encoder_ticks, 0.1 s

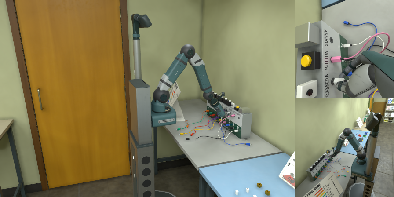R joints 2 27 132 -16 134, 581 -6 154, 84 40 -37, -9 -57 -82, 0, tips 16 37 123, 20 57 125, 7 46 62. Torso joints 716. Base. Camera -425 -1480 812, 24 92 -30, 96 -26 -3
2072,2355,3546,1861,3577,0,16,37,123,20,57,125,7,46,62,716,0,0,2048

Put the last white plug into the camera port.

2069,2362,3528,1870,3579,0,20,64,110,22,29,109,7,46,62,716,0,0,2048
